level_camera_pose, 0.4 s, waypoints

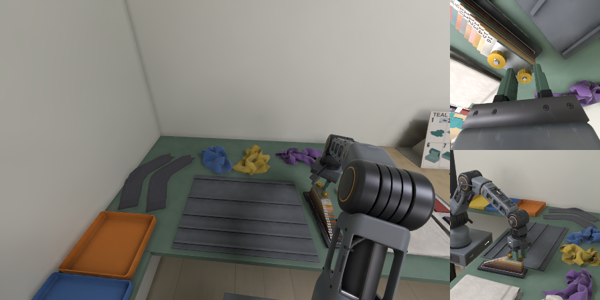R 393 524 478, 0 100 0, -75 0 66, 32. Base. Camera 628, 0 60 80, 100 0 0
R598631369500600500425500566032 B500500500

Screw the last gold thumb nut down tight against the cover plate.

R598631369500600500425500566026
